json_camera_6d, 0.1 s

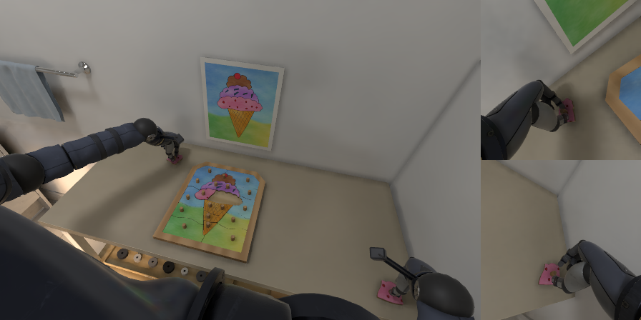R 384 308 581, -3 73 68, 70 -47 53, 11, tips 15 28 125, 15 65 126, 6 43 74, -10 40 66, -21 39 59. L -258 -15 929, -4 73 68, -25 66 -71, 2, tips 15 -34 124, 16 -57 125, 6 -44 69, -10 -41 61, -22 -40 55. Base. Camera 656, 4 -73 -68
{"right": {"position": [0.384, 0.308, 0.581], "rotation": [-0.711, -0.494, 0.500, 0.702, -0.473, 0.532], "gripper": 0.011, "thumb": [0.015, 0.028, 0.125], "index": [0.015, 0.065, 0.126], "middle": [0.006, 0.043, 0.074], "ring": [-0.010, 0.040, 0.066], "little": [-0.021, 0.039, 0.059]}, "left": {"position": [-0.258, -0.015, 0.929], "rotation": [0.968, 0.196, -0.156, -0.248, 0.656, -0.713], "gripper": 0.002, "thumb": [0.015, -0.034, 0.124], "index": [0.016, -0.057, 0.125], "middle": [0.006, -0.044, 0.069], "ring": [-0.010, -0.041, 0.061], "little": [-0.022, -0.040, 0.055]}, "base": [0.000, 0.000, 0.000]}

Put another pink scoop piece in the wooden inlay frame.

{"right": {"position": [0.384, 0.308, 0.581], "rotation": [-0.711, -0.495, 0.500, 0.702, -0.473, 0.532], "gripper": 0.011, "thumb": [0.015, 0.028, 0.125], "index": [0.015, 0.065, 0.126], "middle": [0.006, 0.043, 0.074], "ring": [-0.010, 0.040, 0.066], "little": [-0.021, 0.039, 0.059]}, "left": {"position": [-0.258, -0.020, 0.924], "rotation": [0.968, 0.195, -0.156, -0.247, 0.656, -0.713], "gripper": 0.000, "thumb": [0.015, -0.038, 0.123], "index": [0.016, -0.053, 0.124], "middle": [0.006, -0.044, 0.069], "ring": [-0.010, -0.041, 0.060], "little": [-0.021, -0.040, 0.056]}, "base": [0.000, 0.000, 0.000]}
